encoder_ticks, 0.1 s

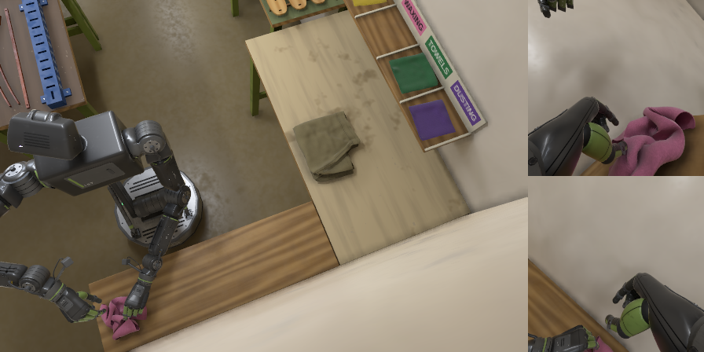R joints 114 55 -111 119 57 -37 72, 521 -118 337, 24 35 -90, 90 26 34, 12, tips 15 28 124, 15 66 125, 6 43 74, -10 41 66, -21 39 60. L joints 26 2 -46 69 -20 0 44, 568 -123 62, 53 -53 -66, -55 38 -75, 19, tips 15 -23 125, 15 -71 126, 6 -43 74, -10 -40 66, -21 -39 60. Torso joints 475. Base. Camera 626 378 1624, -25 13 -96, 36 93 4
3351,2676,783,3399,2695,1633,2871,12,15,28,124,15,66,125,6,43,74,-10,41,66,-21,39,60,2339,2073,1528,2829,1824,2044,2553,19,15,-23,125,15,-71,126,6,-43,74,-10,-40,66,-21,-39,60,475,0,0,2048

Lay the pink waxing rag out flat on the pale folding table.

3350,2676,783,3399,2695,1633,2871,12,15,28,124,15,66,125,6,43,75,-10,41,65,-21,40,59,2344,2070,1552,2772,1820,2161,2544,19,15,-23,125,15,-71,126,6,-43,74,-10,-40,65,-21,-39,59,475,0,0,2048
